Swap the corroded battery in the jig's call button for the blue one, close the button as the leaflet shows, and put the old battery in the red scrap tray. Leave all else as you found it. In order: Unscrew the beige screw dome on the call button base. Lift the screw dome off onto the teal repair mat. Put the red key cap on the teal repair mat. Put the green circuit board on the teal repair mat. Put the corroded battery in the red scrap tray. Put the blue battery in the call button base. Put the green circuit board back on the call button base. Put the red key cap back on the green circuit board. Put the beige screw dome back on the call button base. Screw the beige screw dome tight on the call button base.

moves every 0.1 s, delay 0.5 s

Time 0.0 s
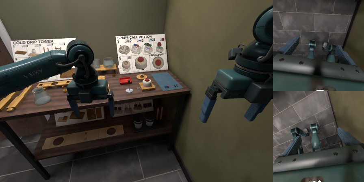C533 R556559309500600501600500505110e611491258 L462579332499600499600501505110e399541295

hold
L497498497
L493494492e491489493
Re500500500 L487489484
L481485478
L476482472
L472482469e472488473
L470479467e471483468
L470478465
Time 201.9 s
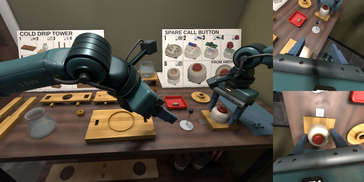C534 R576583333500600499448501585072e612504272 L517556313565571528539501408078e409537301

R500500500500450500500
R500500500500450500500
R500501500500450501500
R500500500500450500500
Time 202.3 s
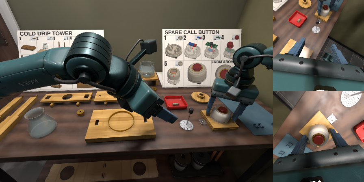C534 R576583333501600499404501528072e614507272 L517556313565571528539501408078e409537301

R501500501500450500500e504509501
R500500500500451500500
R500500500500460500500
R500500500500471500500
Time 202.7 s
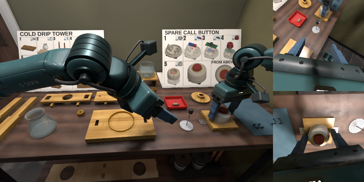C534 R576583333501600499410500457072e617511273 L517556313565571528539501408078e409537301

R500500500500484500500
hold
hold
R499500500500501500496
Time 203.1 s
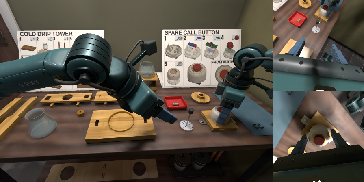C534 R577583333501600500457501410072e618514273 L517556313565571528539501408078e409537301

R498500500500500500493
hold
R499500500500500500493
hold
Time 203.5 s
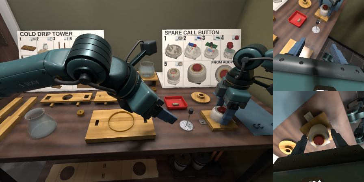C534 R577583333501600500470501405072e618514273 L517556313565571528539501408078e409537301

R500500500500500500493
hold
R500500500500500500493
R500500500500500500504
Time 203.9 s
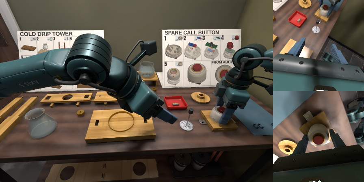C534 R576583333501600500470501405059e618514273 L517556313565571528539501408078e409537301

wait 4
R500500500500504500500
R500501500500508500500
R501501500500513500500
R501501500500516500500
R501501500500518500500
R500501499500518500500e500501500
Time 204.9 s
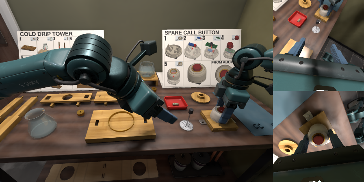C534 R576583333501600500468501405058e618514273 L517556313565571528539501408078e409537301

R500501499500518500500
R500501499500518500500
R500501499499518500500
R500501499499517500500
